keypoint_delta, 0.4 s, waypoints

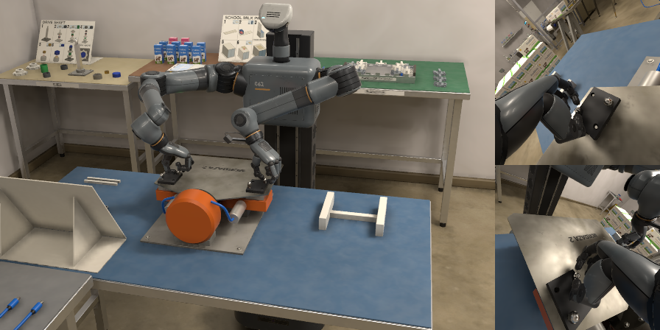R -261 866 1844, -1 100 2, 96 0 28, 9, tips 17 29 108, 25 64 109, 6 44 75, -13 40 66. L 37 866 1766, -1 100 0, -78 0 63, 9, tips 17 -29 107, 25 -64 109, 6 -44 75, -13 -41 66. Base. Camera 990, -1 41 91, 100 3 0

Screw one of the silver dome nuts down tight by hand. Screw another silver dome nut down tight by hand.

R500503500506501501493501498t500504500i499495500m500499500r500500500 L500504499506499496495499505t501495500i500505500m500500500r500500500 B500500500
